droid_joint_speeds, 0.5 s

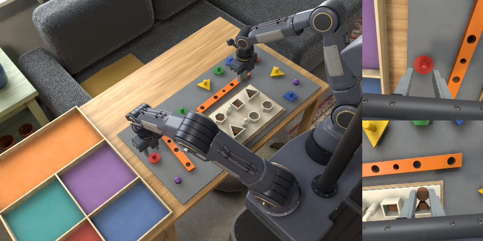R joints -16 38 -8 90 -18 56 20, 507 -146 94, 0 0 -100, 0 -100 0, 22. L joints 17 33 1 87 -24 57 -3, 500 362 78, 0 0 -100, 0 -100 0, 36. Torso joints 430. Base. Camera -159 672 1233, 48 -34 -81, -65 -75 -7

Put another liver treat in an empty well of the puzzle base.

[-0.19, -0.42, -0.05, 0.76, -0.11, -0.29, 0.26, 0.82, 0.00, 0.00, 0.00, 0.00, 0.00, 0.00, 0.00, 0.67, 0.000, 0.000, 0.000, 0.000]
